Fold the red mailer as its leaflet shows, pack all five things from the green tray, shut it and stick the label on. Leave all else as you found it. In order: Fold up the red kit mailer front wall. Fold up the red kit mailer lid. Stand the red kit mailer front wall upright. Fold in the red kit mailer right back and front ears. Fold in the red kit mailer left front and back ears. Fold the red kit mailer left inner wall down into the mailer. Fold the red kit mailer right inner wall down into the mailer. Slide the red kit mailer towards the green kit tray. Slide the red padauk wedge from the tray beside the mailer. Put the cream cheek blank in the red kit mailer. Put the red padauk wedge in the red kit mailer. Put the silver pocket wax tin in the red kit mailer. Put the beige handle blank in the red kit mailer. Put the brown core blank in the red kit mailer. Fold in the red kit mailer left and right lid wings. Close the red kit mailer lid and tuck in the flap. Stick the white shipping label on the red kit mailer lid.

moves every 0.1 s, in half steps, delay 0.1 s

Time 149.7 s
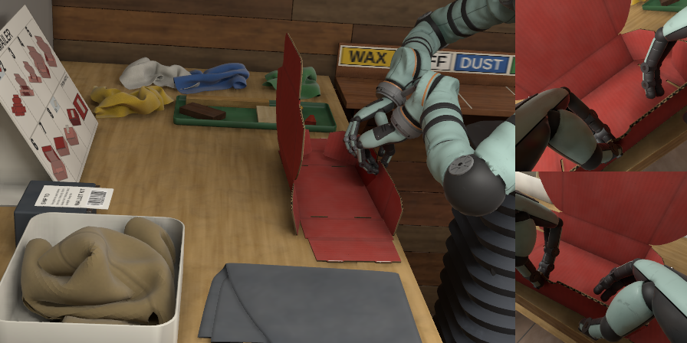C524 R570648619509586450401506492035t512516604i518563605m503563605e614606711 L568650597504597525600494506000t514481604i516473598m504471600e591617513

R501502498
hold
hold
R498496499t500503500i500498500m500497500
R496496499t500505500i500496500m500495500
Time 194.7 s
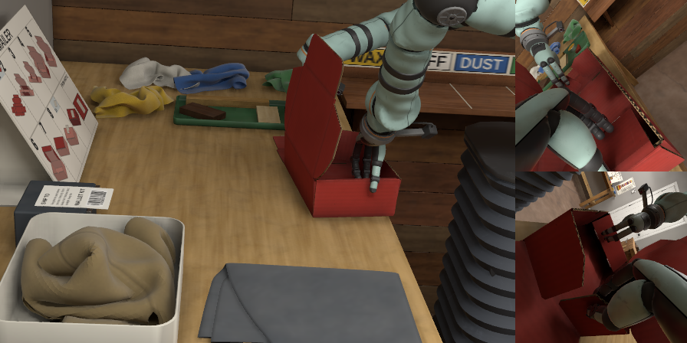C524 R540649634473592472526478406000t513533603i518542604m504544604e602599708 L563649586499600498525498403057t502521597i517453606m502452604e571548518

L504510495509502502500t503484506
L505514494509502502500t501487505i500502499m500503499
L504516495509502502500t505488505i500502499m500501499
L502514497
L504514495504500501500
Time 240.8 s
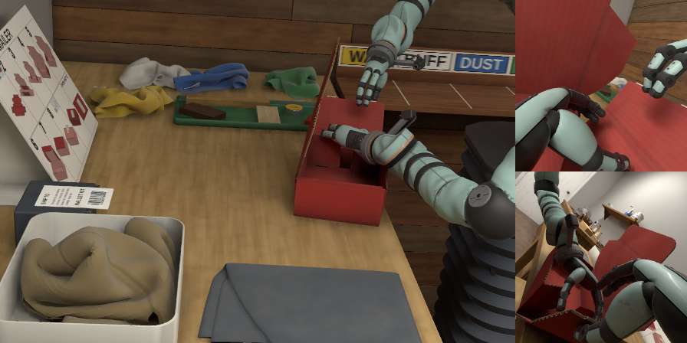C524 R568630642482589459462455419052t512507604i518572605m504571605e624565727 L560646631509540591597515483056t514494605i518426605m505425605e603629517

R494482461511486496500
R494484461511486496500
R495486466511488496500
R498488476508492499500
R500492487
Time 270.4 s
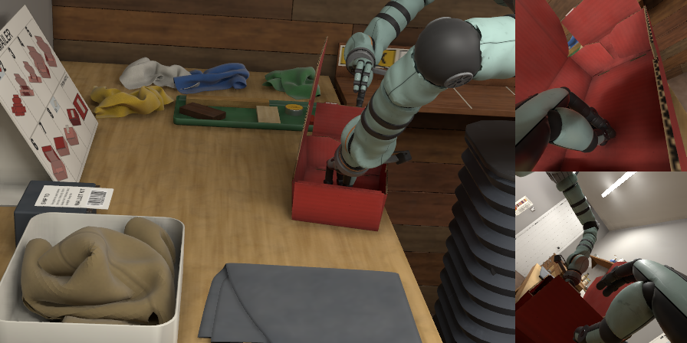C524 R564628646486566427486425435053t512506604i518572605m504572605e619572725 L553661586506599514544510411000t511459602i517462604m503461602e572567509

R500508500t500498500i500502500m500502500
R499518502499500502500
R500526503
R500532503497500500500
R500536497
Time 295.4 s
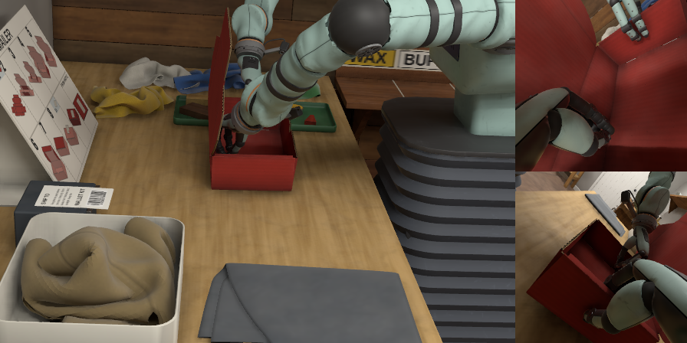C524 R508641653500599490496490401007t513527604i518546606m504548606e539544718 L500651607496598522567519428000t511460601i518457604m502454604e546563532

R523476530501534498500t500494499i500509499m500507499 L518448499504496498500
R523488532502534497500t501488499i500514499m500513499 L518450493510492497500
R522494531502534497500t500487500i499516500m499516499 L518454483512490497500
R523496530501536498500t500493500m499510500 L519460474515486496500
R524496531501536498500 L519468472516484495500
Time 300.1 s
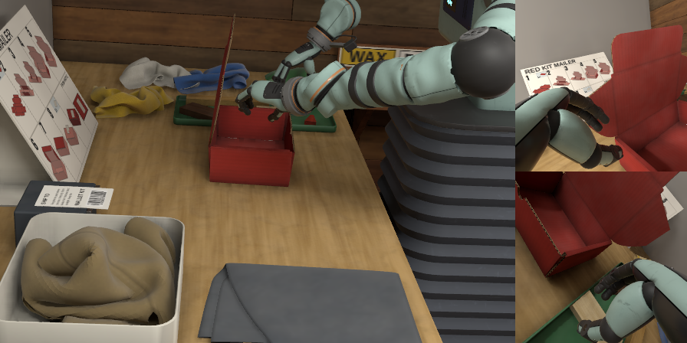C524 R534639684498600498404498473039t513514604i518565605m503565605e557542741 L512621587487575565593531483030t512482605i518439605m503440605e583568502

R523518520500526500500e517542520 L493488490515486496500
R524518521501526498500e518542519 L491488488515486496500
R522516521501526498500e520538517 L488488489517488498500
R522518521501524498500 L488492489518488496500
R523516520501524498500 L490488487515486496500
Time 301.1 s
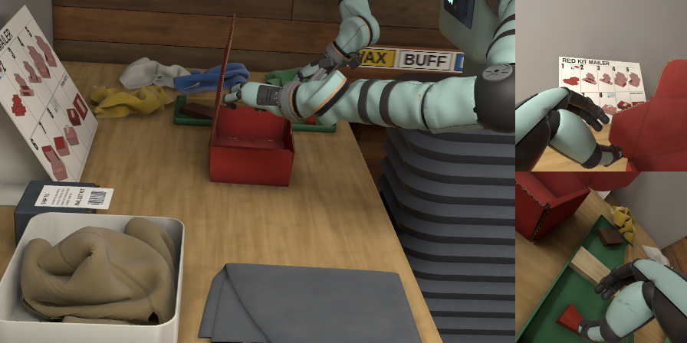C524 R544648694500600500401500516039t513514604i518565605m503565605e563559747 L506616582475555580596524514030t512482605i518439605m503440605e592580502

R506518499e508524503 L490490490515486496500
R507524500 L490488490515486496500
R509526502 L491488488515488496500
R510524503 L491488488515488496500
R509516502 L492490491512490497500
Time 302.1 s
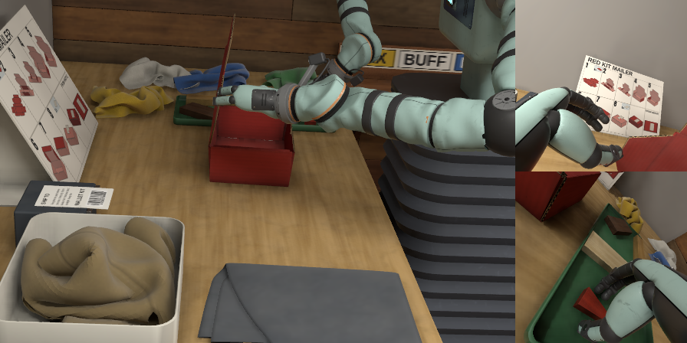C524 R546658694500600500401500517039t513514604i518565605m503565605e564567746 L501612577463539585593513535030t512482605i518439605m503440605e597589505

hold
hold
R502496501
R503496502
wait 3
R498500499t500505500i500495500m500496500
R497502498
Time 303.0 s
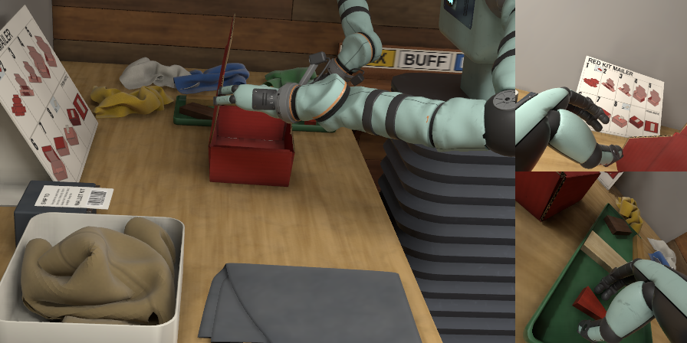C524 R546657694500600500401500517039t513514604i518565605m503565605e565567747 L501612578463539584593513535030t512482605i518439605m503440605e597589505

R500502497i500495500m500496500
Rt500503500i500496500m500496500
Rt500503500i500496500m500496500
Ri500495500m500496500
Rt500503500i500495500m500496500
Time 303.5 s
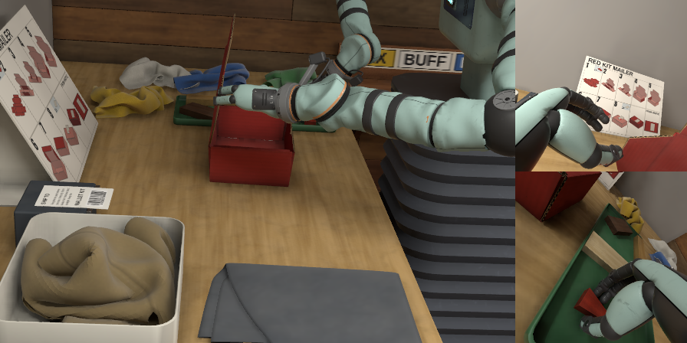C524 R546658694499600500401499517027t513519604i518558605m503559605e564568746 L501612577463539584593513535030t512482605i518439605m503440605e597589505

Rt500503500i500495500m500496500
Rt500503500i500495500m500496500
Rt500503501i500495500m500496501
Rt500498500i500499499m500496500
Ri500500499m500495500
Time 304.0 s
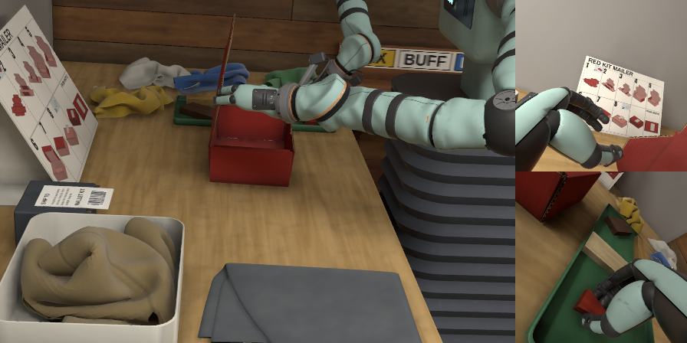C524 R546658694499600500401499517019t513522604i518553606m503553605e564568746 L501612577463539584593513535030t512482605i518439605m503440605e597589505

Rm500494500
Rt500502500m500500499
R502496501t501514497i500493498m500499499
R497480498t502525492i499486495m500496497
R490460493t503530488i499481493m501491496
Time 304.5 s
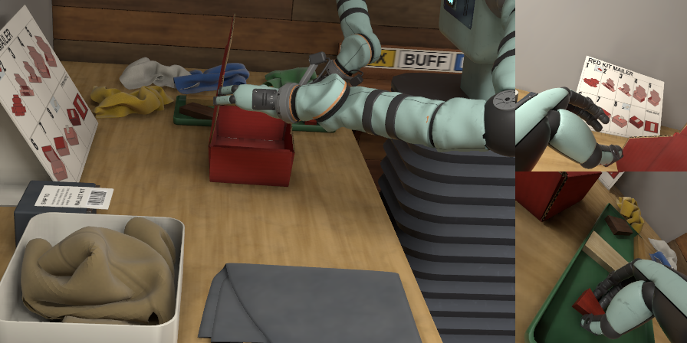C524 R546658694500600500401500517016t513522604i518553605m503549605e564568746 L501612577463539584593513535030t512482605i518439605m503440605e597589505

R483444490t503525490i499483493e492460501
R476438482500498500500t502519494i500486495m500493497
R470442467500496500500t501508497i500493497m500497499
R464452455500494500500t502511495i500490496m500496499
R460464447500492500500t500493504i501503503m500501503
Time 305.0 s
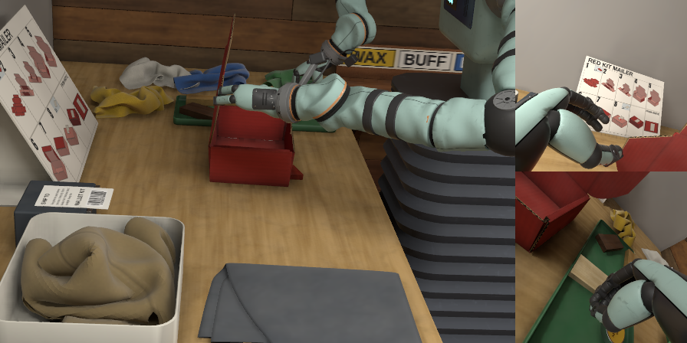C524 R541646691500600500401500516000t513538600i517544602m504543602e562559746 L501612578463539584593513535030t512482605i518439605m503440605e597589505

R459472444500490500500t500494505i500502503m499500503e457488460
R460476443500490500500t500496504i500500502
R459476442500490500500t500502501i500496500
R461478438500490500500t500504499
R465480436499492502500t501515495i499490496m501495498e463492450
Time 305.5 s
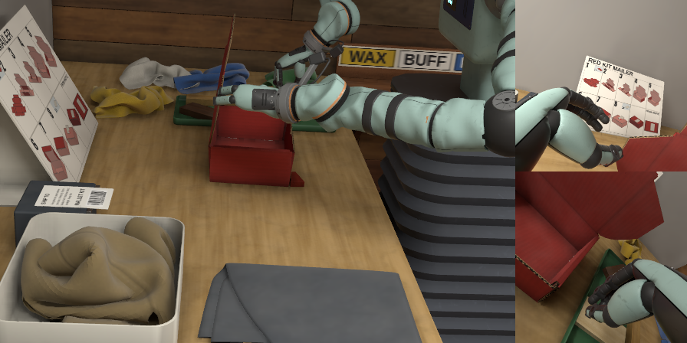C524 R528637674500600500400500506000t513533605i518545606m503542605e551555736 L501612577463539584593513535030t512482605i518439605m503440605e597589505

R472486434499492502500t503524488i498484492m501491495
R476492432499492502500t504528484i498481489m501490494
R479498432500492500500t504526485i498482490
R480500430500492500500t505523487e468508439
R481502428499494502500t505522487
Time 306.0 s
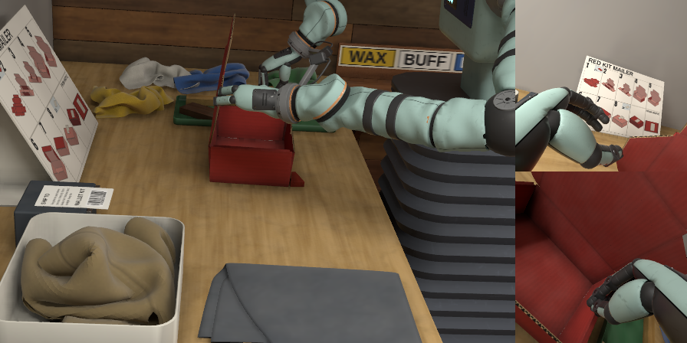C524 R520635655500600500400500499000t512541602i518541604m503539604e541556721 L501612577463539584593513535030t512482605i518439605m503440605e597589505

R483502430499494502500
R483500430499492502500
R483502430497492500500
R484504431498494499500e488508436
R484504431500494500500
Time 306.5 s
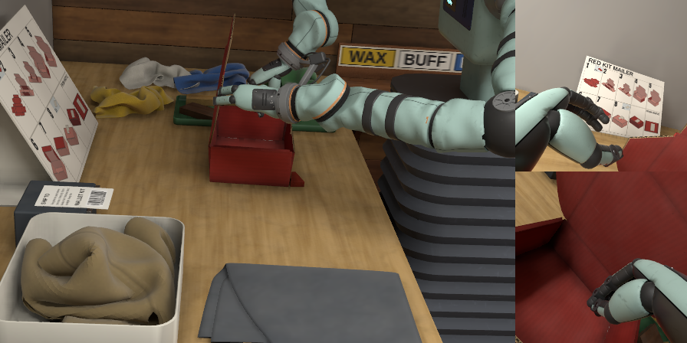C524 R514636635500600500400500492000t512541602i518541604m504539604e535560704 L501612577463539584593513535030t512482605i518439605m503440605e597589505

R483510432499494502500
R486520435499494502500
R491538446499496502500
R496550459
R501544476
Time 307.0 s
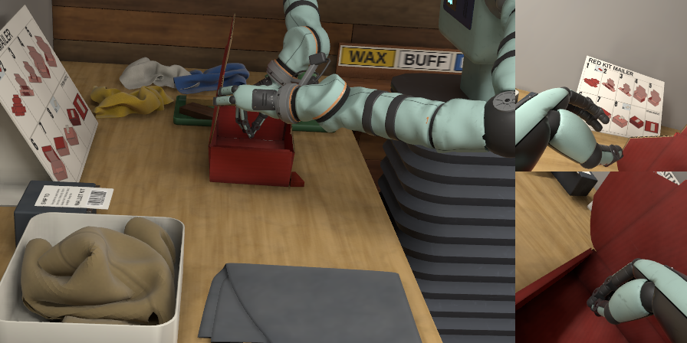C524 R510642617500600500401501487000t512541602i518541604m504540604e535566686 L501612577463539584593513535030t512482605i518439605m503440605e597589505

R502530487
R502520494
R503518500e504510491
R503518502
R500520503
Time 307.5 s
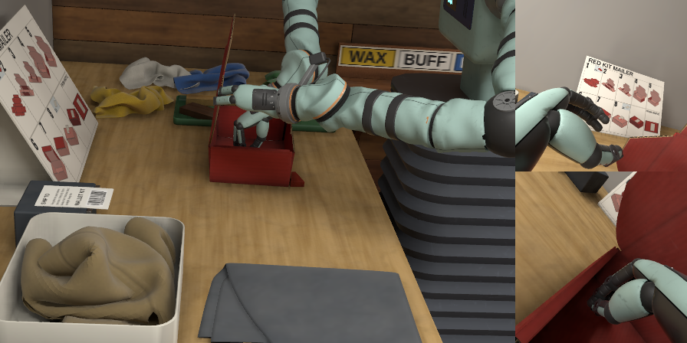C524 R510651612500600500401500487000t512541602i518541604m504539604e537573681 L501612577463539584593513535030t512482605i518439605m503440605e597589505

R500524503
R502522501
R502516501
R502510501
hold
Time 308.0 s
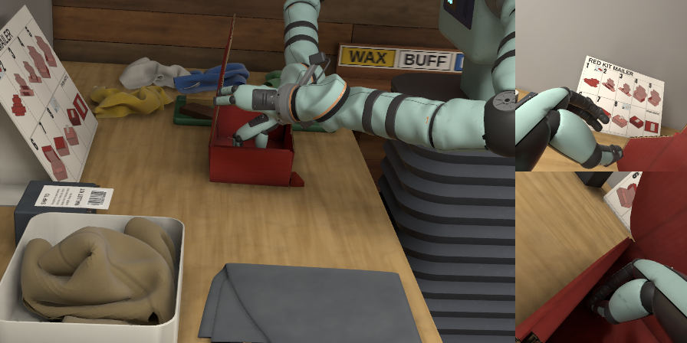C524 R509658612500600500401500487000t512541602i518541604m504539604e538577679 L501612577463539584593513535030t512482605i518439605m503440605e597589505

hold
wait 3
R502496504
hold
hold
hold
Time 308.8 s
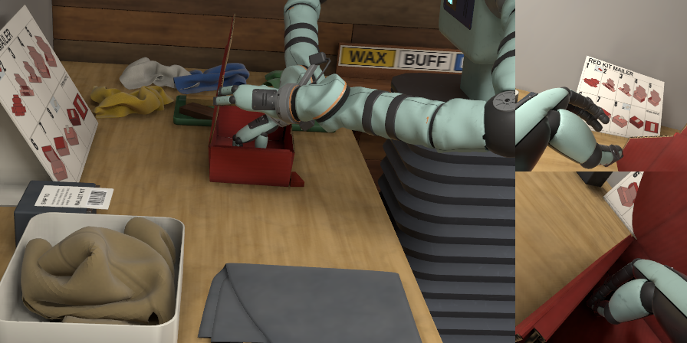C524 R509658612500600500401500487000t512541602i518541604m504539604e538577679 L501612577463539584593513535030t512482605i518439605m503440605e597589505

R499494512500504500500t504517491i498488494m500496498 Lt500505500i500495500m500495500
R498490523500510500500t502495501i500507501m500513502 Lt500510500i500489500m500489500
R496486532500514500500t501473504i500528503m500532503 Lt500515500i500485500m500485500
R496486539500514500500t500459502i500531501m499536501e493488522
R495488544500512500500t500465501i499523500m500525499
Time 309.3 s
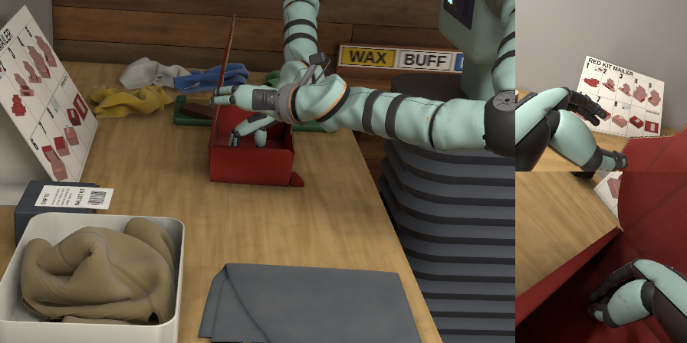C524 R508657618500600500400500495019t513528605i519558607m503560607e538577682 L501612577463539585593513535054t512494605i518427606m503427605e597589505

R494490541500510500500i499515498m501512498
R494492541
R496496542500502500500
R495498544m500501500
R494500541e500490527
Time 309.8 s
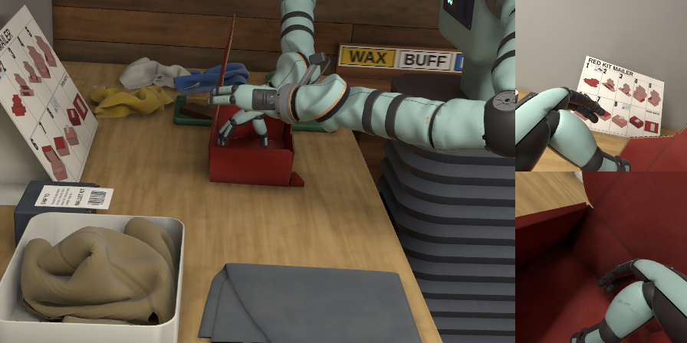C524 R507655629500600499400500501066t512500605i518578605m504578605e537574691 L501612577463539585593513535062t512498605i518423605m503424605e597589505

R496498532
R498496519
R497498510
R494498505
R492498501
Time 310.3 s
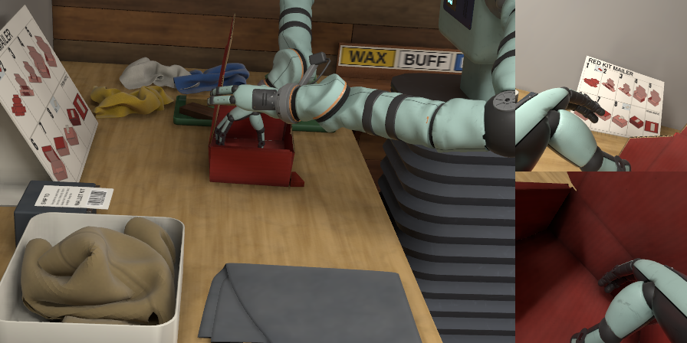C524 R505656635500600500400500501066t512500605i518578605m504579605e537572697 L501612577463539584593513535062t512498605i518423605m503424605e597589505

R492498501
R489496502
R486496502
R486496502
R486496502
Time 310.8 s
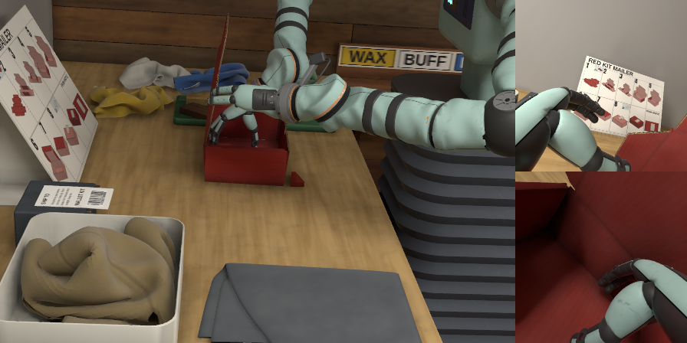C524 R502656635500600500400500501066t512500605i518578605m504579605e537572696 L501612577463539584593513535062t512498605i518423605m503424605e597589505

R489496502 L506500505496506502500
R496494502 L512502507492510504500
R505480504 L518504509488516506500
R514462505 L520506513484520508500
R522444511e493460520 L522508511483520510500
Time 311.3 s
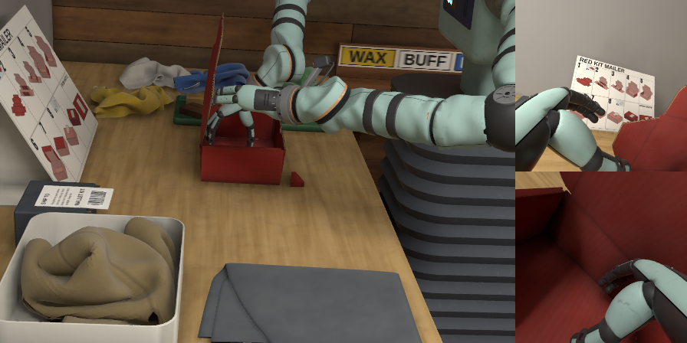C524 R500653635500600500400500501066t512500605i518578605m504579605e536571696 L504613578469543585595518525062t512498605i518423605m503424605e597587504

R527434520 L523506512484520508500
R527434530 L523506512484520508500
R524440541 L522506514484522508500
R526452552 L520508513482522507500
R524466561501498498500 L520508513482520507500
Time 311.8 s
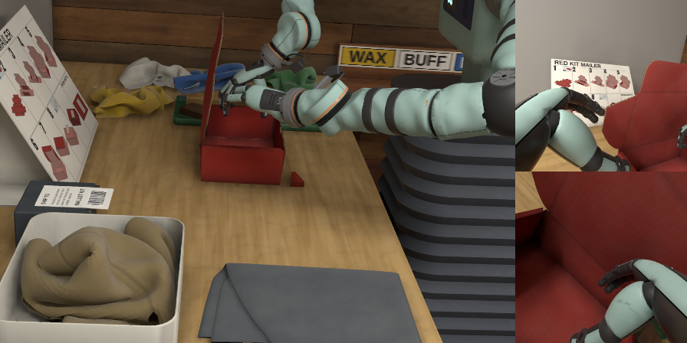C524 R507637642499600499400499501066t512500605i518579605m504579605e536560706 L510617581482554582596528503062t512498605i518423605m503424605e594581501

R524482568e520474560 L522506511484520508500
R526494572500498500500 L523506512484522508500
R526498572500496500500 L523506512482522507500
R525498574501496498500 L523506512482520507500
R524500575e537484560 L523506512484520508500
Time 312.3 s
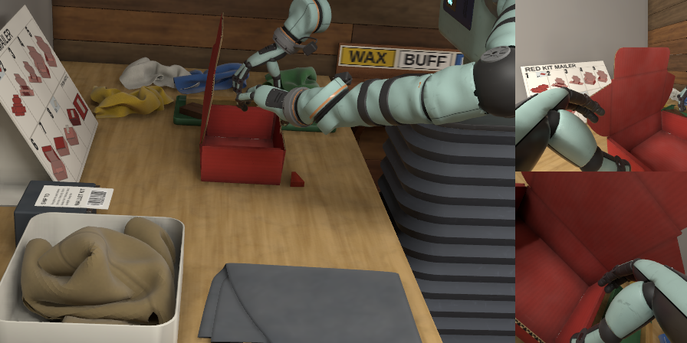C524 R513634661499600499400499498066t512500605i518579605m504579605e543554724 L515620584493566575592534479062t512498605i518423605m503424605e590573501

R526504575500498500500 L522506511484520508500
R525506574500496500500 L522506511484520508500
R522512571 L522506511484522508500
R517522568 L520506513482522507500
R514532565e534502531 L519506514482520507500
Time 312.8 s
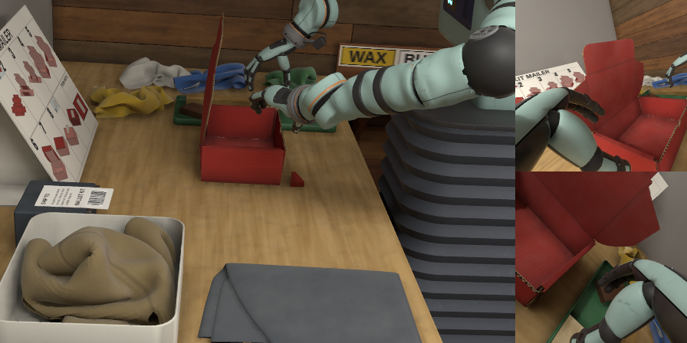C524 R519636681500600499400499496066t512500605i518579605m504579605e555551740 L521623586500576564583536457062t512498605i518423605m503424605e586567501

R509540562 L519508514484520508500
R504542555 L519510514484520508500
R503534542 L518512516482520507500
R502522527 L518512516482522507500
R500514513 L516512515484522508500
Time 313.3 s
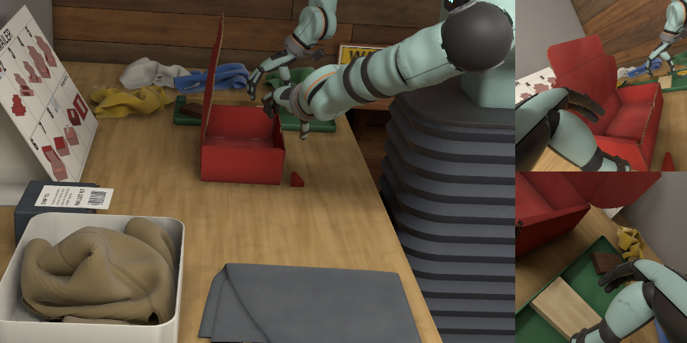C524 R520646694500600499400500496066t512500605i518579605m504579605e563554747 L526626590505585552571534439062t512498605i518423605m503424605e579560504

R499512504 L515512516484520508500
R503514500 L517514518484520508500
R503518500 L517514518484520508500
R501522498 L514516518481520508500
R500522500 L511518518481520508500
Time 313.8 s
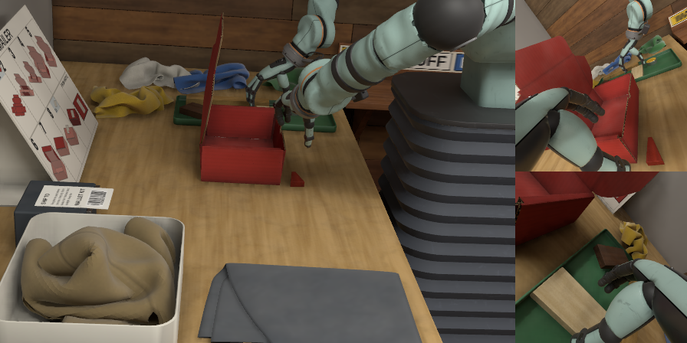C524 R520652696500600499400500496066t512500605i518579605m504579605e563557747 L530632594507593536553527420062t512498605i518423605m503424605e570554509

R500522500 L512518521482522507500
R503520500500498500500 L510518523484522508500
R502514501 L513516522484520508500
R503508500e492504494 L516516522484520508500
L516518522484520508500
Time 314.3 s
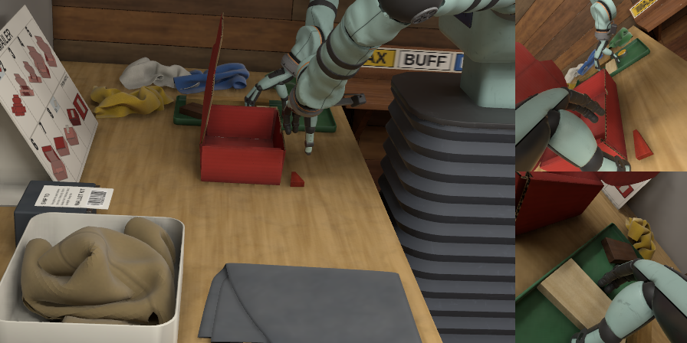C524 R520658696500600499400500495066t512500605i518579605m504579605e562562746 L533637599505598520534517408062t512498605i518423605m503424605e559548520

L514520521482520507500
L513518520481520508500
L511518518484520508500
L509512514488516506500
L506508509492510504500
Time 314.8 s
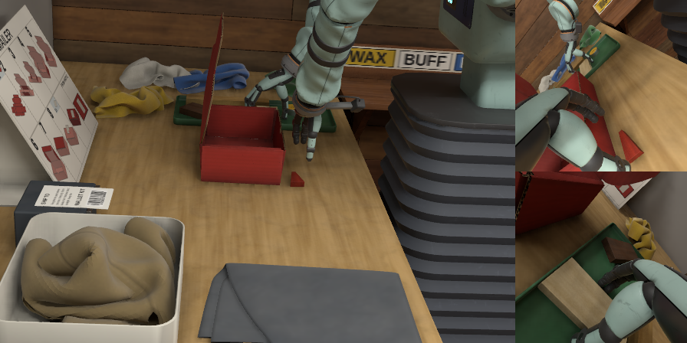C524 R520658696500600499400500495066t512500605i518579605m504579605e562562745 L535643604500600504515504401062t512498605i518423605m503424605e548543535

L505502504496504502500
Rm500499501 L503498500
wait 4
Rm499499500
L501498498
hold
hold
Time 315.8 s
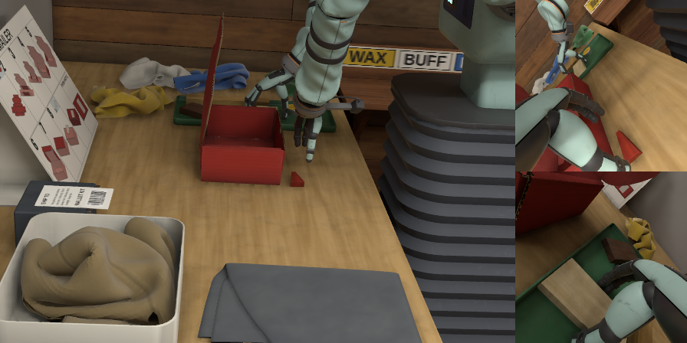C524 R520658696500600499400500495066t512500604i518579605m503579606e562562745 L536644605499600501512502401062t512498605i518423605m503424605e547541540

L499506502
L496516505
L493524510
L492528511
Rm501500500 L490530510
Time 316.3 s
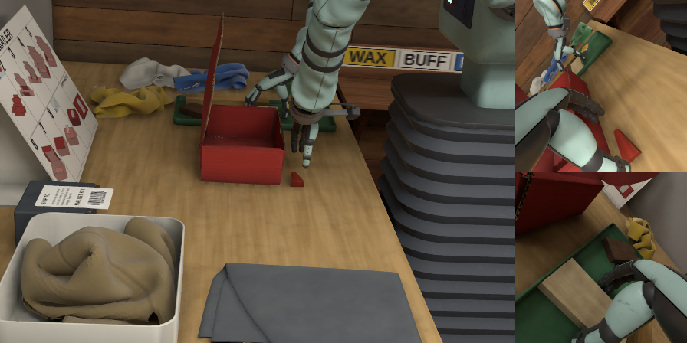C524 R520658696500600499400500495066t512500604i518579605m503578605e562562745 L534649606499600501512502401062t512498605i518423605m503424605e546545541

L493530510
L497532508
L502532504
L502526501
L501516498499500502500
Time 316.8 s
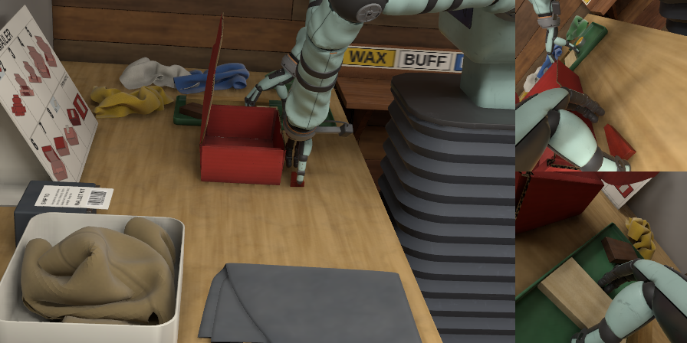C524 R520658696500600499400500495066t512500604i518579605m504579605e562562745 L533658608499600501512502401062t512498605i518423605m503424605e545555543

L501506498
hold
hold
Rt500503500i500496500m500497500 Lt500497500i500503500m500503500
Rt500505500i500494500m500495500 Lt500495500i500505500m500505500
Ri500494500 Lm500505500
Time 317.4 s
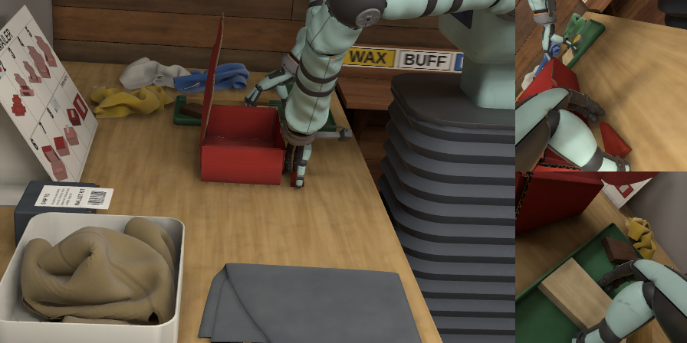C524 R520658696500600499400500495064t513501605i518576605m504578605e562562745 L532660608498600501512501401059t512497605i518425605m503425605e545557544

Rt500505500i500494500m500495500 Lt500495500i500505500m500505500
Rt500505500i500494500m500495500 Lt500496500i500505500m500505500
Rt500505500i500495500m500495500 Lt500496500i500505500m500505500
Rt500504500i500498500m500495500 Lt500496500i500505500m500505500
Rt500499500i499500500m500495500 Lt500496500i500505500m500505500
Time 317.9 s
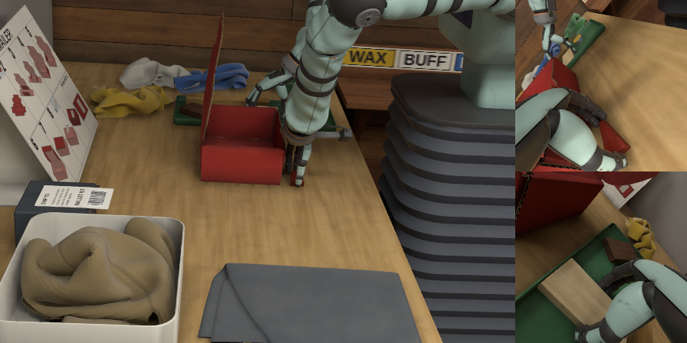C524 R520658696500600499400500495051t513507604i518569605m504571605e562562745 L532660608498600501512501401046t512491605i518432605m503433605e545557544

Rm500495500 Lt500501500i499500500m500505500
Rm500495500 Lt500497500i499501500m500500499
Rt500505500i500498500m499500500 Lt501492499i499504499m500500499
Rt501510500i501495500 Lt501488499i500507499
Rt501512500i500494500m500499500 Lt501490499m500501500
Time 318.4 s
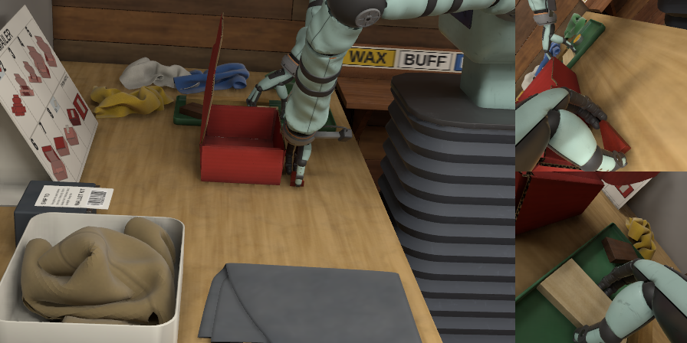C524 R520658696500600499400500495050t513506605i517569605m503568605e562562745 L532660608498600501512501401043t513490604i517433605m503436605e545557544

R501496498 Lt500490499i500509499m500503500
R501480498t500510499i500493499m500496499
R503460500
R503440500
R501428498m500497500
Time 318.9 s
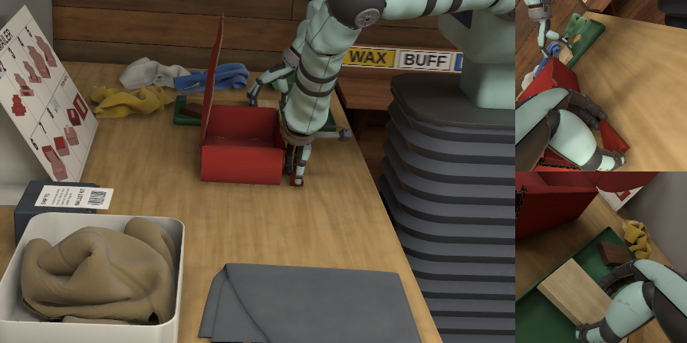C524 R520653696500600499400500495048t513508605i518568605m503568605e563559746 L532660608498600501512501401041t512489604i518433605m503437605e545557544

R502422497e511446508
R500424493
R490442473
R483464450500502500500
R479480434
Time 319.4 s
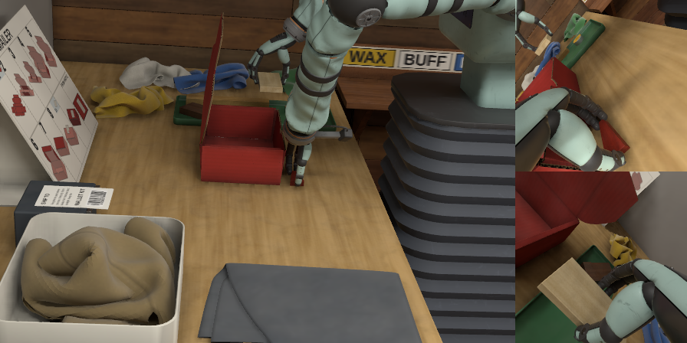C524 R519636694500600499400500495048t512508604i518568605m503569605e565547748 L533660608498600501512501401041t512489604i518433605m503437605e545557544

R477490430e444508451
R477496428
R476496425
R478494426500502500500
R478496429
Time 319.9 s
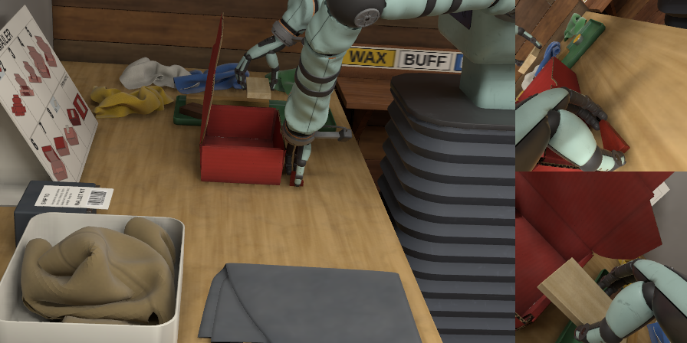C524 R511634673500600500400500496048t512508604i518568605m503569605e551549736 L532660608498600501512501401041t512489604i518433605m503437605e544557544

R477494428e458508436
R477494428
R478496429500502500500
R477500430
R477516440 Lt502491499
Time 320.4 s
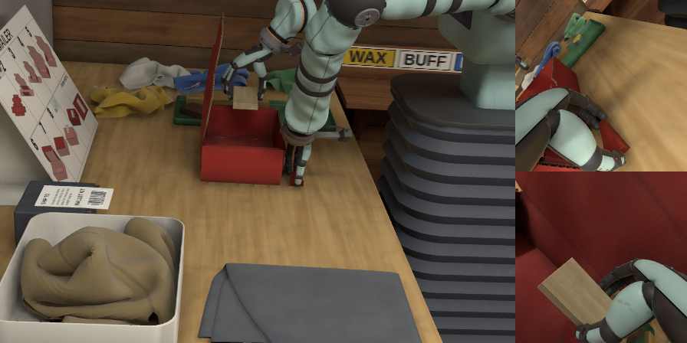C524 R505634653501600500400501498048t512508604i518568605m503569605e540552718 L532660608498600501512501401041t512489604i518433605m503437605e544557544

R479536454
R485554476e493544462
R489566494
R493570502
R494566505
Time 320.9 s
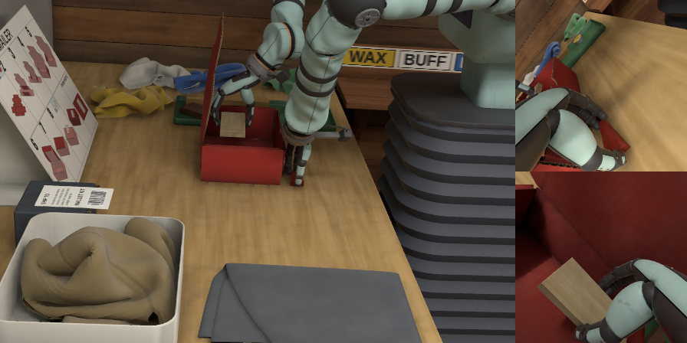C524 R499647645501600500400501498048t512508604i518568605m503569605e537562706 L532660608498600501512501401041t513489604i518433605m503437605e545557544

R496546505e504532488
R500524503
R503514502
R504512501
hold
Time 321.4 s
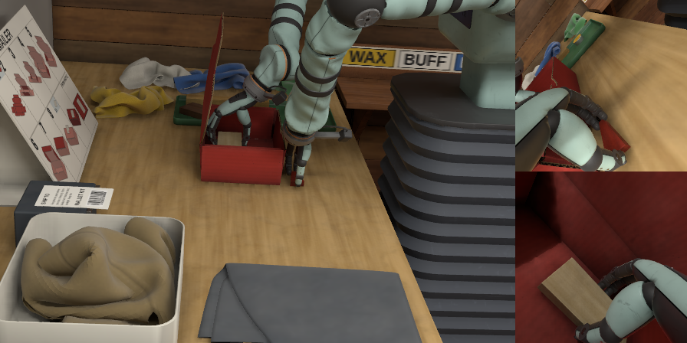C524 R499658645501600500400501498048t512508604i518568605m503569605e538570704 L532660608498600501512501401041t513489604i518433605m503437605e545557544

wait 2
Rt500505500i499497500m501498500
Rt500501500i500499500m500499500
Rt500499500i500501500m500501500
R502498501t500498500i500502500m500502500
Rt500498500i500502500m500503500
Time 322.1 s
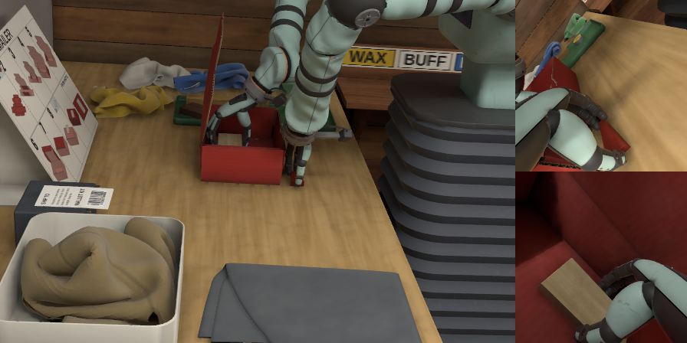C524 R499658645500600500400500498050t512507604i518569605m503569605e538571704 L532660608498600501512501401041t513489604i518433605m503437605e545557544

Rt500497500i500503500m500503500 Lt500491499m501500500
Rt500495500i500506500m500507500
Rt500497500m500505500
Rm500504500
Rm500503500
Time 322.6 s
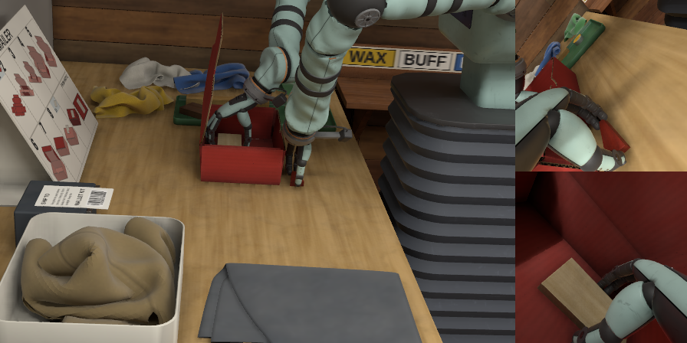C524 R499658645500600500400500498059t512503605i518574605m503574605e538571704 L532660608498600501512501401041t512489604i518433605m504437605e545557544

hold
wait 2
R504474501 L504480501
R507448500 L504460501
R512428501m500499500e494450515 L503444502
R515416504 L502434504
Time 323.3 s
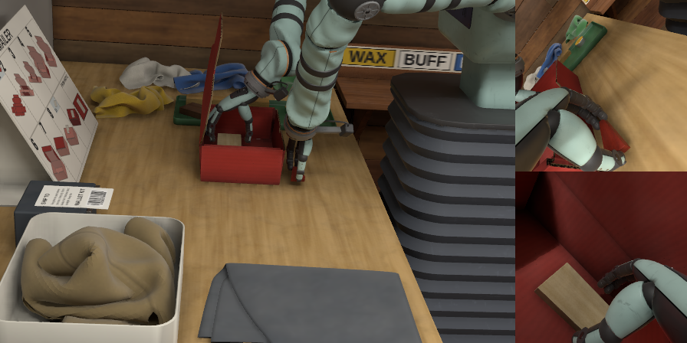C524 R499655645500600500400500498062t512502604i518576605m503578605e538568705 L533657608498600501512501401041t512489604i518433605m504437605e544553544

R521416516 L502430501
R527428530 L500432500500498500500
R534456551e516462552 L492444501501488498500
R541486568 L480460503501476498500
R543500580 L478476503500470500500
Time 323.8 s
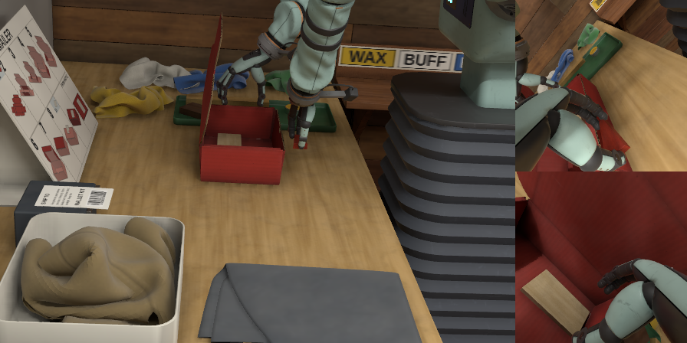C524 R505635652500600499400500497062t512502604i518576605m503577605e539554716 L532639608498600501517502401041t512489604i518433605m504437605e546536544

R543500582e538488569 L478488503500468500500
R544500581 L478494503500468500500
R546502579500498500500 L476496502500468500500
R544502578 L476496502500468500500
R544502578e555484556 L476496502499466502500e493490532
